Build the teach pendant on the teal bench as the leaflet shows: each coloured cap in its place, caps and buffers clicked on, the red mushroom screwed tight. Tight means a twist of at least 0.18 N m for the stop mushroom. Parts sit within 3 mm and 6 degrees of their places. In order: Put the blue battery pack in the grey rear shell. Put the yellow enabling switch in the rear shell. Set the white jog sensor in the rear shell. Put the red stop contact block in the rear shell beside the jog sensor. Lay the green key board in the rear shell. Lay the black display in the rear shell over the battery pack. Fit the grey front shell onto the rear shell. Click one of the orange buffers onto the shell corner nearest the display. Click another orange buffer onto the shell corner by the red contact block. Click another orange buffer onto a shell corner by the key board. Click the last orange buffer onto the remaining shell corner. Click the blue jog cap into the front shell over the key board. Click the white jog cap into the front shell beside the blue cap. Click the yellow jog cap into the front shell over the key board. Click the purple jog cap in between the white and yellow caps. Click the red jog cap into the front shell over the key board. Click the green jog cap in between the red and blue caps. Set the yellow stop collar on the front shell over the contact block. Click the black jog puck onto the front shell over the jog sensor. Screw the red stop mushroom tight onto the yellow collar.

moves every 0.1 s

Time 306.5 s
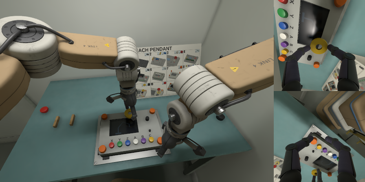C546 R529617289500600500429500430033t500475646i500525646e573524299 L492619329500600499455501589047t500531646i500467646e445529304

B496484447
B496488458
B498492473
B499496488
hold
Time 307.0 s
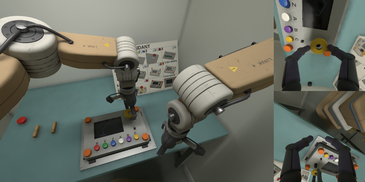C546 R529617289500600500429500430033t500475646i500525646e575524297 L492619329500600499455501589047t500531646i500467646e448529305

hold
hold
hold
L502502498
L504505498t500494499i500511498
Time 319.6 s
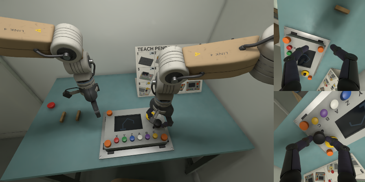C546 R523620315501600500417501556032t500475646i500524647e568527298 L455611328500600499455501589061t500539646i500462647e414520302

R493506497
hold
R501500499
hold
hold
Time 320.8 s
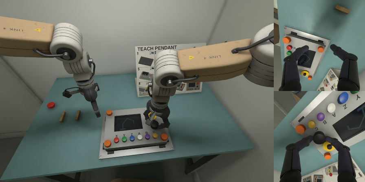C546 R521622315500600500417500555032t500475646i500524647e566528298 L455611328500600499455501589061t500539646i500462647e414519302

R501501499t500507498i500490497
R500504499t500511497i500484495
R500506499t500513496i500482493
R501506499i500481493
R501506499501500500500t500513496
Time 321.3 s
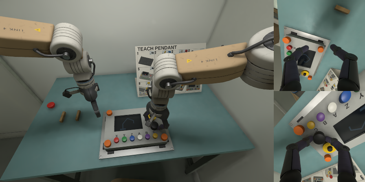C546 R521625315500600500417500555030t500476646i500522646e566530298 L455611328500600499455501589061t500539646i500462647e414519302

R501506499i500482494
hold
R501500499
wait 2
Rt500510497i500486496
R501498499t500503499i500495499
Rt500499500i500501500
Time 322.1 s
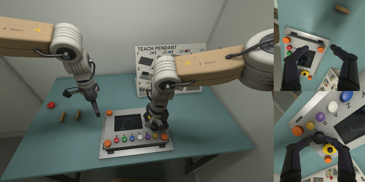C546 R521626316500600500417500555031t500475646i500523647e565532298 L455611328500600499455501589061t500539646i500462647e414519302

R501497499t500497500i500503500
R500490499t500495500i500505500
R497483500t500492500i500508500
R489486505t500495500
R481494511i500504500
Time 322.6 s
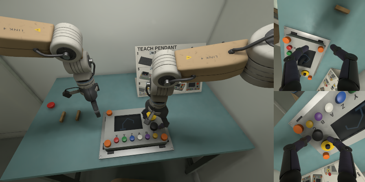C546 R519622317500600500417500555047t500467646i500531647e563529298 L455611328500600499455501589061t500539646i500462647e414519302

R483502509
R491507505
R497509502
R500511499
R501511499
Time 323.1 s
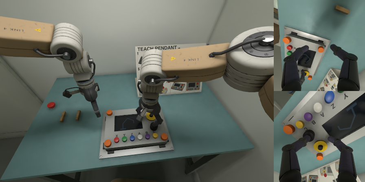C546 R514624320502600499417502555049t500466645i500532647e556531297 L455611328500600499455501589061t500539646i500462647e414520303

R501509499t500502501
R500502499
R502495498t500502502
R509493494
R516494489
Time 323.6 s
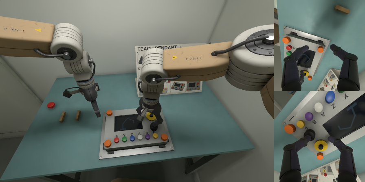C546 R515622319501600500417501555047t500468647i500532647e559530297 L455611328500600499455501589061t500539646i500462647e414519302

R518499488t500499500
R516504489
R509510493e506503501
R504513497e500507501
R501508499
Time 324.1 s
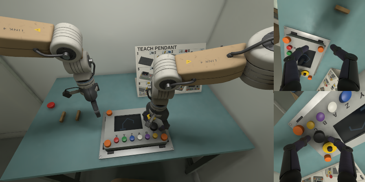C546 R521626316500600500417500555048t500467647i500532647e565531298 L455611328500600499455501589061t500539646i500462647e414519302

hold
hold
R501499498
Rt500506500i500495500
hold
Rt500506500i500495500
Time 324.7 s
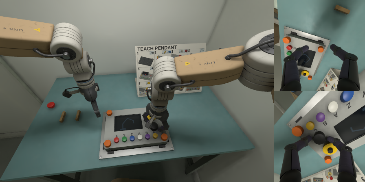C546 R521627315500600500417500555041t500472647i500529647e565532298 L455611328500600499455501589061t500539646i500462647e414519302

Rt500506500i500495500
Rt500506500i500495500
Rt500502500i500495500
Rt500503499i500498499
Rt500507497i500491497
Rt500512496i500485495
Rt500514495i500481494
Ri500482494
R500497499
R500496499
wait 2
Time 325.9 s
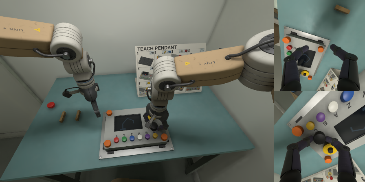C546 R521627315500600500417500555030t500477646i500524646e565532298 L455611328500600499455501589061t500539646i500462647e414519302

Rt500507498i500491497 L487500498500499500500t500498500i500503500
Rt500501500i500499500 L473502497500497500500t500494499i500508499
R500498499t500498500i500502500 L459505495500496500500t500498500i500502500
R501496499t500496500i500504500 L449506495500495500500t500495499i500507499
R502489498t500492500i500508500 L444506494500495500500t500499500i500500501
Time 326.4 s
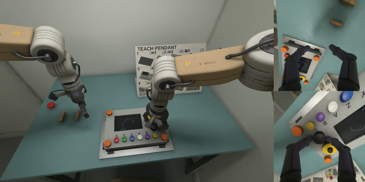C546 R521626316500600500417500555035t500474646i500526647e566532298 L440613327500600499451501587052t500535646i500467646e400521298

R505480497t500492499i500506500 L444506495500495500500
R518476493t500496500 L444507495500495501500e467504479
R532477488499500500500t500499500 L446506495500495501500i500499500
R543481485 L448505495500495501500
R548485483e545486491 L446506494500494501500
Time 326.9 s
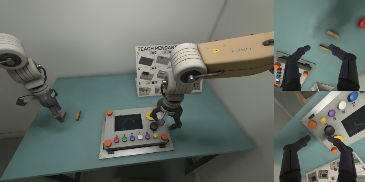C546 R533616312500600500417500555048t500467646i500532647e580524297 L410617325501600498443502582051t500534646i500466647e382524285

R548487482498500500500 L445507495501494501500
R545488483 L445506495501495501500
R535490487e529490487 L446505495500495501500
R525493491e517487489 L445506495500495501500
R513496494e506490494 L445506495501495501500
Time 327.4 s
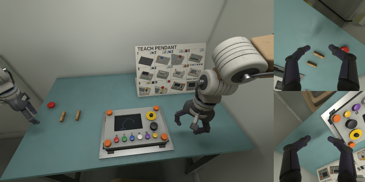C546 R552610305500600499417500555048t500467646i500532647e599518290 L380621323501600498435502576052t500534646i500466647e372529275

Re500497499 L445506495501494501500
L446506496500494501500e497515500
R502500499 L450505496500495501500
L460504496500496501500
L472502498
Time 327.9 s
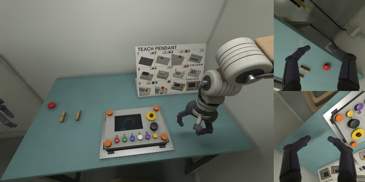C546 R554611305500600498417501555048t500467646i500532647e600517290 L353625321501600498428502569052t500534646i500466647e371535274

L487500498
hold
L501498499
hold
hold
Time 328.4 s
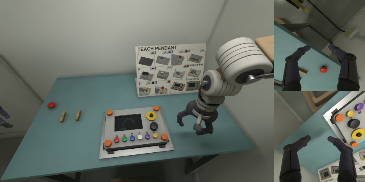C546 R554611305500600498417501555048t500467646i500532647e600517290 L349626320500600499428501569052t500534646i500466647e372536275

B500500499
B504498489
B511494472
B517490456
B520488448
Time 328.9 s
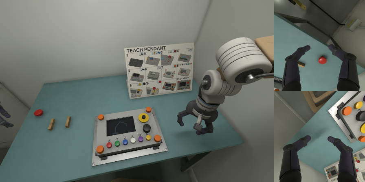C546 R554611305500600498417501555048t500467646i500532647e599517291 L350626321500600499428501569052t500534646i500466647e371536273

L503498499500499501500 B518490452
L500498496 B514492463
B507496481
hold
hold
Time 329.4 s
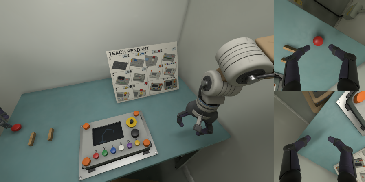C546 R553611304500600499417501555048t500467646i500532647e599517290 L349626320500600499427501569052t500534646i500466647e371536274

hold
hold
hold
hold
L501498498
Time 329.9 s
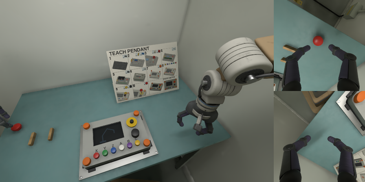C546 R554611305500600498417501555048t500467646i500532647e600517290 L349626320500600499427501569052t500534646i500466647e371536275

hold
hold
hold
L502506497
L503515496501500500500
L503521495
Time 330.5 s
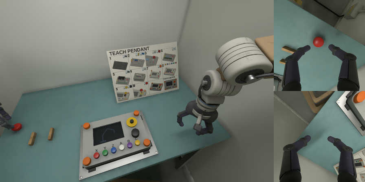C546 R554611305500600498417501555048t500467646i500532647e600517290 L350629320500600499427500569052t500534646i500466647e371538275

L502521496501499500500
L502517497
L502512498
hold
L501500498
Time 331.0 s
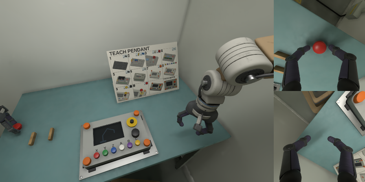C546 R554611305500600498417501555048t500467646i500532647e600517290 L350638319500600500427500568052t500534646i500466647e371542275

hold
hold
Lt500495500i500505500
L501498499
Lt500495500i500505500
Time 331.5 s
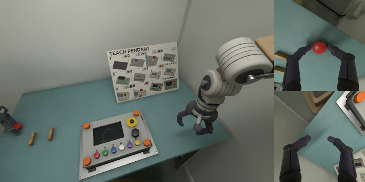C546 R554611305500600498417501555048t500467646i500532647e600517290 L350638319500600500427500568044t500530646i500470647e371542275

Lt500495500i500506500
Lt500495500i500506500
Lt500495500i500506500
Lt500499500i500502500
Lt500496499i500507498
L502497499i500508497
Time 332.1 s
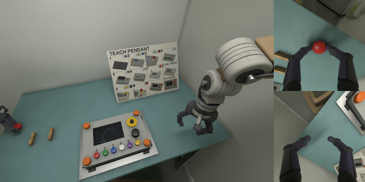C546 R554611305500600498417501555048t500467646i500532647e600517290 L350638319500600500427500568035t500526646i500475647e371542275

L504490499t500494499i500509498
L508482499500499500500i500507498
L523479498500494500500
L540481498500487500500
L550485499500484500500
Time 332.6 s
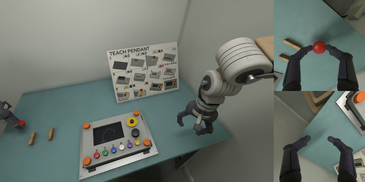C546 R554611305500600498417501555048t500467646i500532647e600517290 L362630319500600501419499559034t500526646i500475647e369538271

L555488499500483500500
L555490500499483499500
L555490500499483499500
L557490499500483499500
L556491498500483499500e514493519
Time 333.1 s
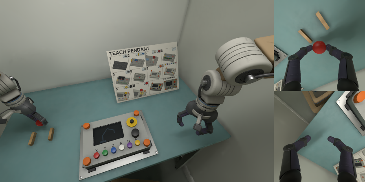C546 R554611305500600498417501555048t500467646i500532647e599517290 L390626320499600501405499531034t500526646i500475647e370537273

L557491499499483499500e518488525
L555490500499483499500e522487527
L555490500500483499500e525488527
L555491499500483499500e528487527
L555490499500483499500e533489528
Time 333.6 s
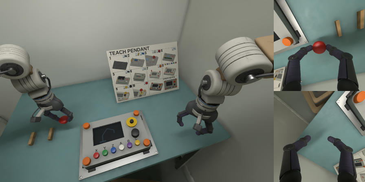C546 R553611305500600498417501555048t500467646i500532647e599517290 L419621320499600500400499501034t500526646i500475647e381530286

L556490499499483499500e536492528
L556491499499483499500e539491526
L555490499500483500500e543489524
L555490499500483500500e544491521
L555490499500483499500e545494518
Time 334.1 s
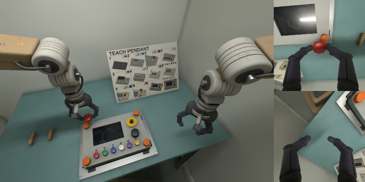C546 R553611305500600498417501555048t500467646i500532647e599517290 L448617321499600500405499470034t500526646i500475647e402525300

L554491499500483499500e546491514
L554490500501483499500e548492511
L555490500501482500500e550497509
L553491499500483500500e548499505
L554491499500483499500e551495500
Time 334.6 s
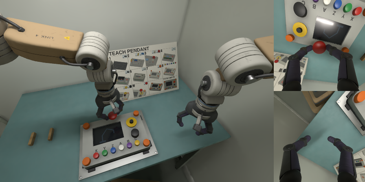C546 R553611305500600498417501555048t500467646i500532647e599517290 L477613321499600500419499442034t500526646i500475647e428522305

L552493499500484499500e550497497
L544503499501486499500e544507497
L534514499501489499500e536516498
L518518500501494499500e522515499
L507517500e511512500
